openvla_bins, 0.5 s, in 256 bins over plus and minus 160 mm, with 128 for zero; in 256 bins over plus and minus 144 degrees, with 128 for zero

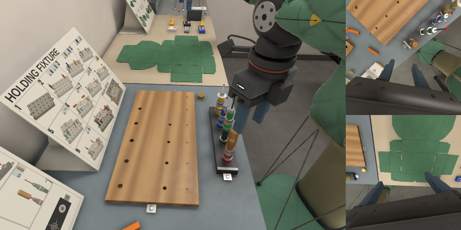R 52 -481 892, 0 74 67, -22 -65 72, 110. L 156 14 427, -1 74 67, 85 -35 40, 47. Base. Camera 516, 1 -74 -67

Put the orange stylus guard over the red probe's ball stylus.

done
